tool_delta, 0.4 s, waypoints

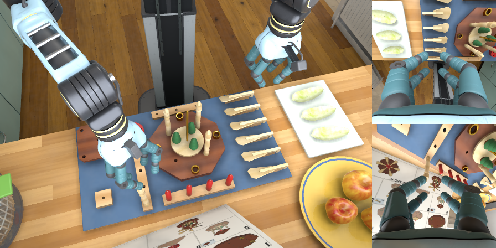R -95 559 216, 25 94 -22, 67 0 74, 27, tips 19 -22 131, 19 22 131, -19 22 131, -19 -22 131. L 182 509 431, 0 100 0, -97 -1 -25, 20, tips 19 18 131, 19 -18 131, -19 -17 131, -19 18 131. Base. Camera 738, 0 86 51, 100 0 0

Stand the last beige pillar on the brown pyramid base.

R514479521501499502500t500500500i500500500m500499500r500501500 L500500500500500500501t500500500i500500500m500500500r500500500
